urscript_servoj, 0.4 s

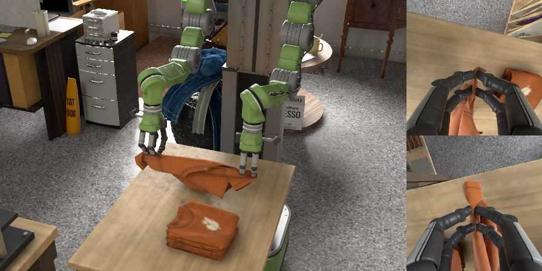R joints 0 -3 43 63 139 121 -31, 536 -194 135, 9 1 -100, -98 17 -8, 0, tips 19 -8 144, 18 7 143, -18 9 144, -18 -6 144. L joints -7 14 5 89 132 131 -30, 534 142 130, 9 0 -100, 98 17 9, 0, tips 18 9 144, 18 -6 142, -18 -9 144, -18 7 143. Torso joints 819. Base. Camera 1812 428 1024, -82 -28 -50, -33 94 1
servoj([-0.0055, -0.0531, 0.7514, 1.1025, 2.4194, 2.1190, -0.5492]) # right
rq_move(255) # right
set_thumb([0.019, -0.008, 0.144]) # right
set_index([0.018, 0.007, 0.143]) # right
set_middle([-0.018, 0.009, 0.144]) # right
set_ring([-0.018, -0.006, 0.144]) # right
servoj([-0.1274, 0.2524, 0.0912, 1.5581, 2.3063, 2.2789, -0.5272]) # left
rq_move(255) # left
set_thumb([0.018, 0.009, 0.144]) # left
set_index([0.018, -0.006, 0.142]) # left
set_middle([-0.018, -0.009, 0.144]) # left
set_ring([-0.018, 0.007, 0.143]) # left
set_torso([0.819])
set_base([0.000, 0.000, 0.0000])

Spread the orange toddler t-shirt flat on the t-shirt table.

servoj([-0.0111, 0.0737, 0.6676, 0.9967, 2.4455, 2.0566, -0.5096]) # right
set_thumb([0.018, 0.012, 0.133]) # right
set_index([0.018, -0.022, 0.125]) # right
set_middle([-0.018, -0.021, 0.125]) # right
set_ring([-0.018, 0.024, 0.125]) # right
servoj([-0.1198, 0.3378, 0.0531, 1.4460, 2.3502, 2.2092, -0.4909]) # left
set_thumb([0.018, -0.011, 0.133]) # left
set_index([0.018, 0.021, 0.126]) # left
set_middle([-0.018, 0.021, 0.125]) # left
set_ring([-0.018, -0.021, 0.126]) # left
set_base([0.000, 0.000, -0.0001])
